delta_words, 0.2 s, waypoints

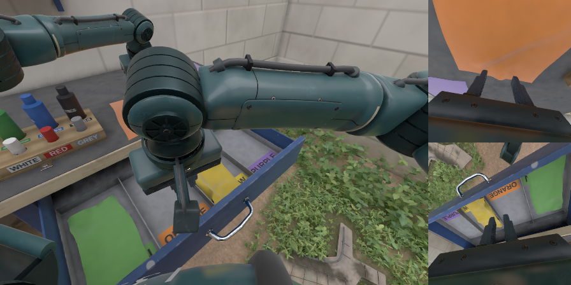R -55 273 199, -7 96 28, -89 7 -45, 17. L -243 271 604, -25 90 35, -82 0 -57, 53. Base. Head 14 41. Camera 1175, 0 66 75, 100 0 0

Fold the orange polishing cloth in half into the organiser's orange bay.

R right 0 L right 30 away 8 cw 3 B501501520
